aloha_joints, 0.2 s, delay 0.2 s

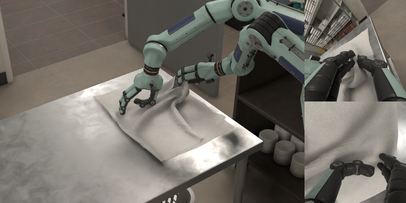R joints -8 66 -11 61 -22 50 -25, 802 -153 4, 20 7 -98, 92 34 21, 29, tips 0 27 130, 15 79 178, -15 79 178. L joints -37 73 12 91 67 -60 12, 659 -286 75, 82 -24 -52, -55 -56 -62, 0, tips 0 5 177, 15 -6 179, -15 -5 179. Torso joints 585. Camera 483 1478 1191, 14 -81 -57, -99 -17 0
[-0.652, 1.273, 0.209, 1.587, 1.165, -1.050, 0.205, 0.00, 0.000, 0.005, 0.177, 0.015, -0.006, 0.179, -0.015, -0.005, 0.179, -0.143, 1.155, -0.190, 1.067, -0.393, 0.873, -0.428, 0.19, 0.000, 0.027, 0.130, 0.015, 0.079, 0.178, -0.015, 0.079, 0.178, 0.585]

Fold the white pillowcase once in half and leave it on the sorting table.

[-0.639, 1.300, 0.229, 1.544, 1.137, -1.002, 0.214, 0.00, 0.000, -0.019, 0.163, 0.015, 0.014, 0.168, -0.015, 0.015, 0.169, -0.141, 1.164, -0.190, 1.057, -0.394, 0.880, -0.431, 0.19, 0.000, 0.027, 0.129, 0.015, 0.078, 0.178, -0.015, 0.078, 0.178, 0.585]
